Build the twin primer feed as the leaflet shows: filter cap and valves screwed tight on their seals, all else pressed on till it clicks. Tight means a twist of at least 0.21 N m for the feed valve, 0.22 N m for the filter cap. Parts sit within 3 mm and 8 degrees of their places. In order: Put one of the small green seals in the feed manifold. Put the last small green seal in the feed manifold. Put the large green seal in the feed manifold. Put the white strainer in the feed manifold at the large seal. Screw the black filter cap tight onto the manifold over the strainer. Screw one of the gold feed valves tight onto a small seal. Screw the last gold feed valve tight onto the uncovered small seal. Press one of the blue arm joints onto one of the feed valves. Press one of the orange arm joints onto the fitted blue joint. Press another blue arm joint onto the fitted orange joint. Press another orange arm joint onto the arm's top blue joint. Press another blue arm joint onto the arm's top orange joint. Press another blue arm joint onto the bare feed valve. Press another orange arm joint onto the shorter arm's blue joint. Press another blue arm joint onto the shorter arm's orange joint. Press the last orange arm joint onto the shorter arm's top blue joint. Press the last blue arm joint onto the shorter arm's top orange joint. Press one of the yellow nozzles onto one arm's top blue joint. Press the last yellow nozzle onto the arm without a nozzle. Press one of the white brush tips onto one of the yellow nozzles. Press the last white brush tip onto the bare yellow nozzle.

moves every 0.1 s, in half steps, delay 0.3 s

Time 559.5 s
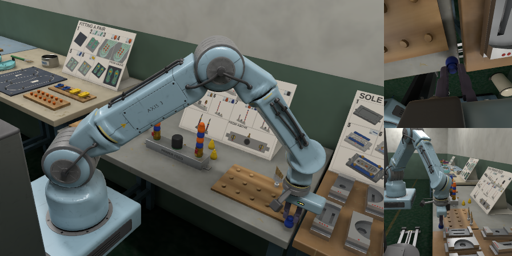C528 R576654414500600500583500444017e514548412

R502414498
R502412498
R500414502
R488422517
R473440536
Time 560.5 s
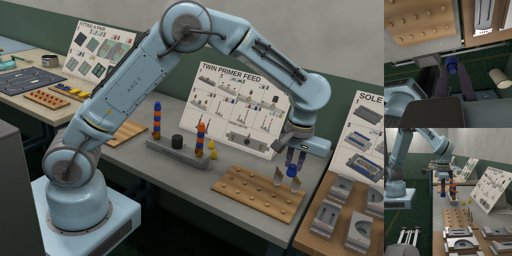C528 R569617423500600500583500444017e497531415

R446494569
R446494569
R446492569
R446490569
R448490568
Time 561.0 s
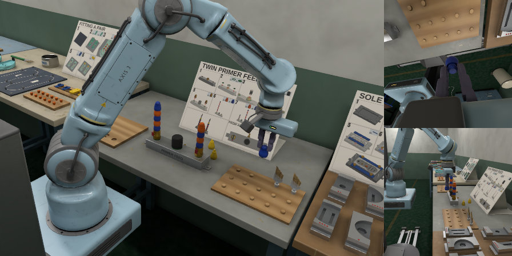C528 R554616441500600500583500444017e486525422

R448492570
R446494567
R446492567
R446490569
R445490571
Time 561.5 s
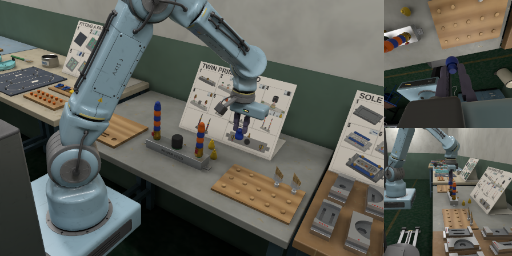C528 R538613462500600500583500444017e475520429

R446492569
R448494566
R450494562
R459496553
R466500541
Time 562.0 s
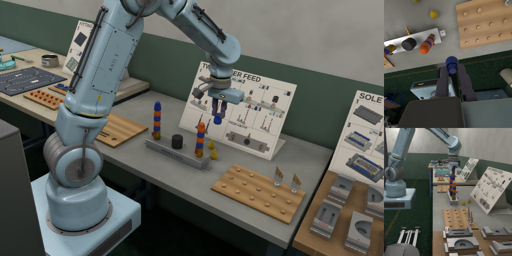C528 R523611480500600500583500444017e469519435

R477508528
R489514515
R495510506
hold
R500500500
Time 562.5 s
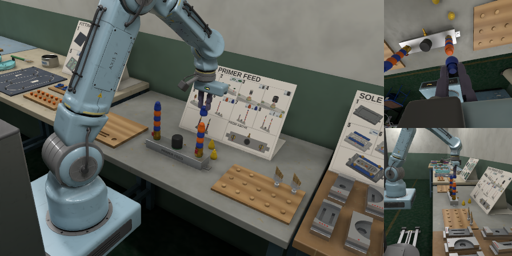C528 R515612490500600500583500444017e467519439

hold
hold
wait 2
R500504500
R500506500
R500510500
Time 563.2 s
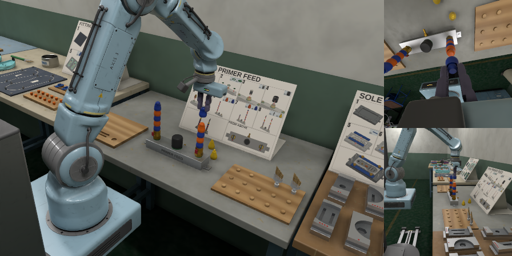C528 R515612490500600500583500444017e467519439

R500514500
R500516500
R500516500
R498516500
R498514502
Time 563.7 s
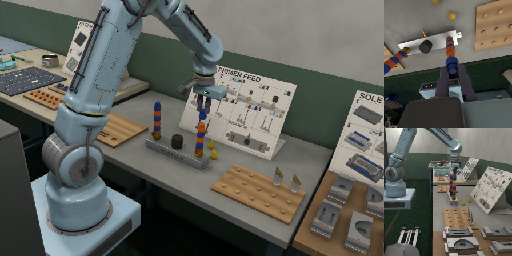C528 R515615490500600500583500444017e468520440

R500508500
hold
R500500500
hold
hold
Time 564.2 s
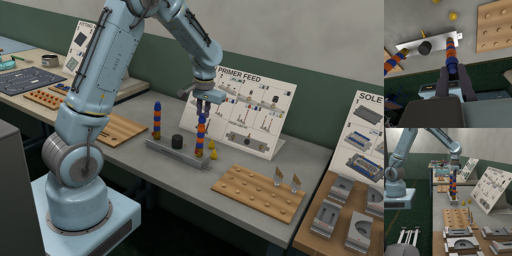C528 R515618490500600500583500444017e469521441

hold
R500502500
hold
R500504500
R500504500
R500506500
hold
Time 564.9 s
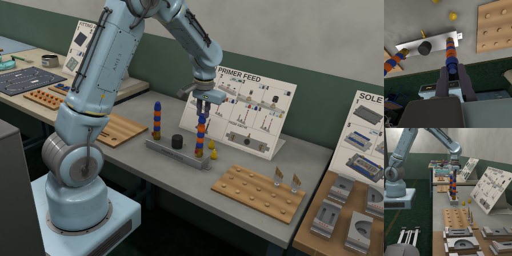C528 R515618490500600500583500444017e469521441

R500504500
R500504500
R500506500
R500506500
R500506500
